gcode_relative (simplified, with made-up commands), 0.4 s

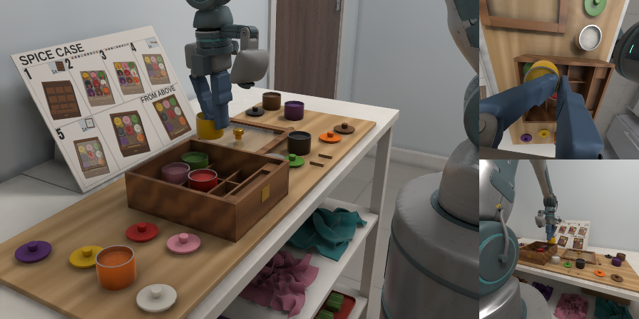R 482 178 947, -7 -2 -100, -100 -2 7, 5. Base. Camera -175 806 1270, 63 -66 -41, -72 -69 0

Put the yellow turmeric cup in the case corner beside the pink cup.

G91 G1 X-4.9 Y93.2 Z-3.1 A0.2 B0.0 C7.9 S0.1
